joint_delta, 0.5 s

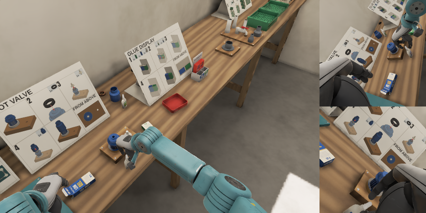R joints 69 -2 -58 44 46 -48 2, 660 27 844, 6 4 -100, 80 59 7, 14, tips 15 26 124, 15 67 125, 7 44 74. L joints 62 44 -37 141 51 -115 64, 418 199 1039, 0 0 -100, -100 0 0, 96, tips 15 12 123, 21 -106 124, 4 -106 125. Torso joints 290. Base. Camera 132 12 1628, 69 -15 -71, -22 -98 0

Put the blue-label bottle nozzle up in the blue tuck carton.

R500501500502499499501492t500504500i501493500m500500499
